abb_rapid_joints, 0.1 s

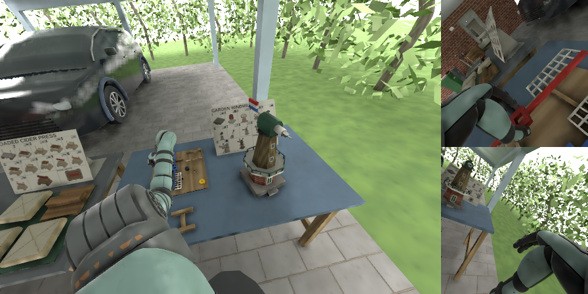R joints -30 58 38 115 127 -65 -16, 331 -437 242, 21 35 -91, 87 35 34, 75, tips 13 -4 105, 18 83 105, 4 83 105. L joints 13 35 56 75 21 -127 129, 195 739 100, 3 7 -100, 83 -56 -2, 27, tips 13 -18 104, 17 -58 105, 3 -58 105. Torso joints 251. Base. Head 48 36. Camera 110 66 667, 47 60 -65, 74 -67 -9
T_ROB_R: MoveAbsJ [-29.8,57.7,37.9,115.2,127.4,-65.1,-15.9], vmax, fine, tool0;
T_ROB_R: g_MoveTo 74.8;
T_ROB_R: Set_thumb [12.9,-4.3,104.7];
T_ROB_R: Set_index [17.7,83.3,105.3];
T_ROB_R: Set_middle [3.6,82.9,105.1];
T_ROB_L: MoveAbsJ [12.7,35.3,55.5,74.6,20.9,-126.8,128.7], vmax, fine, tool0;
T_ROB_L: g_MoveTo 27.1;
T_ROB_L: Set_thumb [12.9,-18.0,104.5];
T_ROB_L: Set_index [17.1,-57.5,105.4];
T_ROB_L: Set_middle [3.4,-58.0,105.2];
Set_torso [251.4];
Set_base [0.0,0.0,0.0];
Set_head [48.0,36.0];

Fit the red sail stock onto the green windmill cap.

T_ROB_R: MoveAbsJ [-29.8,57.7,38.0,115.3,127.5,-65.1,-15.9], vmax, fine, tool0;
T_ROB_R: g_MoveTo 75.2;
T_ROB_R: Set_thumb [12.8,-4.3,104.7];
T_ROB_R: Set_index [17.6,82.5,105.2];
T_ROB_R: Set_middle [3.6,83.1,105.1];
T_ROB_L: MoveAbsJ [12.8,30.5,54.7,89.4,22.0,-134.6,129.3], vmax, fine, tool0;
T_ROB_L: g_MoveTo 12.6;
T_ROB_L: Set_thumb [13.8,-33.0,100.7];
T_ROB_L: Set_index [16.8,-47.9,103.1];
T_ROB_L: Set_middle [3.6,-52.7,103.7];
Set_base [-0.1,0.1,0.0];
Set_head [47.9,36.0];
